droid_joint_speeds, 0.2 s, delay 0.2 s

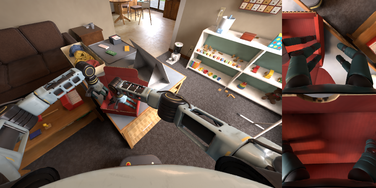R joints 63 -18 -81 40 59 -79 -20, 485 115 825, 4 1 -100, 20 98 2, 112, tips 19 -94 113, 19 91 116, -19 92 115, -19 -94 113. L joints 60 45 -64 87 70 -92 -65, 517 247 902, 0 -2 -100, 20 98 -3, 40, tips 18 28 131, 19 -28 131, -19 -29 131, -19 28 131. Torso joints 723. Base. Head -3 53. Camera 124 -3 1419, 61 -3 -79, -5 -100 0

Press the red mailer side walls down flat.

[0.01, 0.02, 0.01, 0.06, 0.00, -0.03, 0.03, 0.00, 0.000, 0.000, 0.000, 0.000, 0.000, 0.000, 0.000, -0.005, 0.006, 0.000, 0.000, 0.000, 0.06, 0.02, 0.04, 0.05, 0.04, -0.09, 0.02, 0.60, 0.000, 0.000, 0.000, 0.000, 0.000, 0.000, 0.000, 0.000, 0.000, 0.000, 0.000, 0.000, 0.000, 0.000, 0.000, 0.00, 0.00, 0.00]
